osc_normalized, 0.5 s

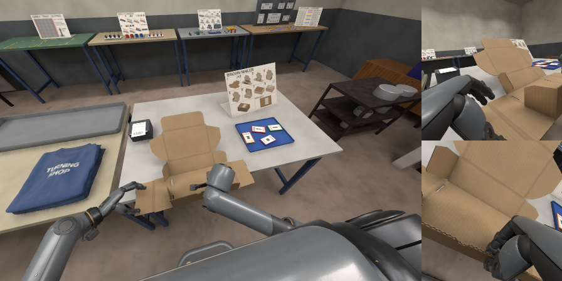R 359 -85 851, -27 6 -96, 95 -14 -28, 0, tips 15 35 122, 24 48 123, 6 52 124, -13 55 119. L 401 224 848, 6 -64 -76, -91 27 -31, 73, tips 17 -2 124, 28 -91 125, 6 -91 124, -17 -92 121. Base. Head -14 49. Camera 125 -19 1460, 64 -16 -75, -25 -97 0

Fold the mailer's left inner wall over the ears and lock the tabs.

[0.000, 0.000, 0.000, 0.000, 0.000, 0.000, 1.00, 0.007, -0.001, -0.001, 0.000, 0.000, 0.000, 0.000, -0.004, -0.009, 0.000, 0.000, 0.000, -0.262, 0.355, -0.235, 0.134, -0.608, -0.269, -0.52, 0.000, 0.000, 0.000, 0.000, 0.000, 0.000, 0.000, 0.000, 0.000, 0.000, 0.000, 0.000, 0.000, 0.000, 0.000, 0.000, 0.000]
